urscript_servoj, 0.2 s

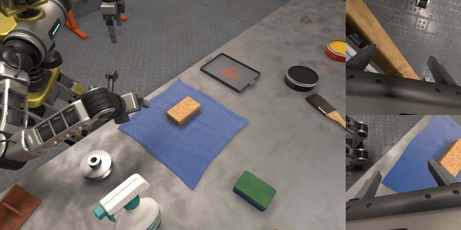R joints 46 72 -22 98 -68 93 -78, 422 -325 76, 16 60 -79, 95 13 30, 99. L joints 121 16 -87 98 121 -97 85, 342 4 159, 0 0 -100, 0 100 0, 110. Torso joints 297. Camera 562 -815 633, -1 64 -77, 100 0 -1
servoj([0.8000, 1.2603, -0.3857, 1.7177, -1.1836, 1.6276, -1.3696]) # right
rq_move(25) # right
servoj([2.1140, 0.2807, -1.5114, 1.7110, 2.1202, -1.6932, 1.4812]) # left
rq_move(0) # left
set_torso([0.297])

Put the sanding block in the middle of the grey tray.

servoj([0.7953, 1.2132, -0.3946, 1.6484, -1.2229, 1.4731, -1.1426]) # right
